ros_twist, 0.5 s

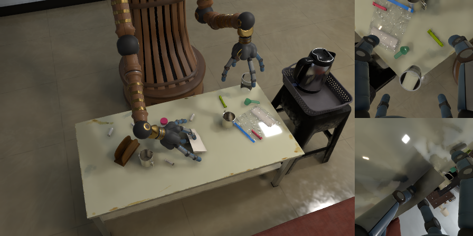R 744 -59 29, 3 81 -58, 2 58 82, 0, tips 0 -6 181, 116 0 177, 0 13 182, -115 0 177. L 520 300 165, 24 3 -97, 0 -100 -3, 195, tips 0 110 179, 110 0 179, 0 -110 179, -110 0 179. Camera 1488 -378 1240, -58 19 -79, 30 95 1

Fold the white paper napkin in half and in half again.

right_twist: {linear: {x: 0.000, y: -0.011, z: -0.006}, angular: {x: -0.59, y: 0.03, z: 0.00}}
right_gripper: {position: 0.000}
right_thumb: {thumb_x: 0.000, thumb_y: -0.039, thumb_z: 0.016}
right_index: {index_x: 0.041, index_y: 0.000, index_z: -0.023}
right_middle: {middle_x: 0.000, middle_y: 0.041, middle_z: 0.025}
right_ring: {ring_x: -0.043, ring_y: 0.000, ring_z: -0.025}
left_twist: {linear: {x: 0.000, y: 0.000, z: 0.000}, angular: {x: 0.00, y: 0.00, z: 0.00}}
left_gripper: {position: 0.195}
left_thumb: {thumb_x: 0.000, thumb_y: 0.000, thumb_z: 0.000}
left_index: {index_x: 0.000, index_y: 0.000, index_z: 0.000}
left_middle: {middle_x: 0.000, middle_y: 0.000, middle_z: 0.000}
left_ring: {ring_x: 0.000, ring_y: 0.000, ring_z: 0.000}
